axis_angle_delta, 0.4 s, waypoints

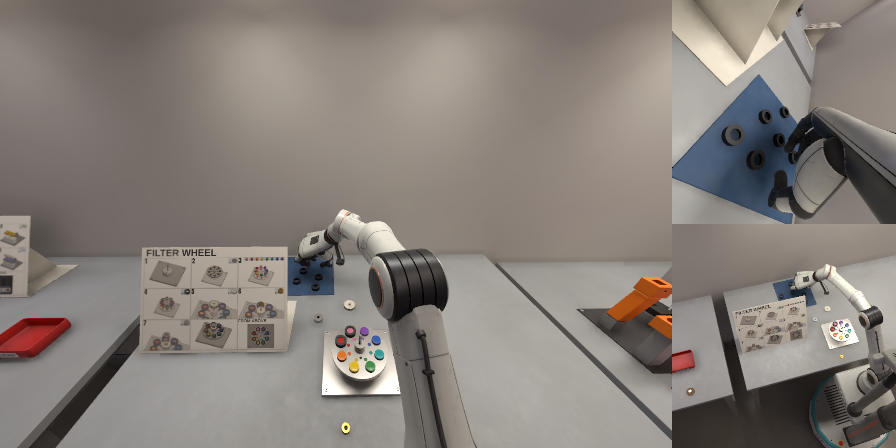R 788 220 32, 39 -6 -92, 13 99 -2, 21, tips 24 37 155, 24 96 156, 9 62 106, -14 57 93, -30 55 84. Base. Camera 34 155 629, 88 -2 -47, -3 -100 0

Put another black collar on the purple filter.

position: 7.0 4.9 -1.2; rotation: 0.04 -0.51 0.86 11.1; gripper: 2.0; thumb: 0.0 0.0 0.0; index: 0.0 0.0 0.0; middle: 0.0 0.0 0.0; ring: 0.0 0.0 0.0; little: 0.0 0.0 0.0
base: 0.0 0.0 0.0
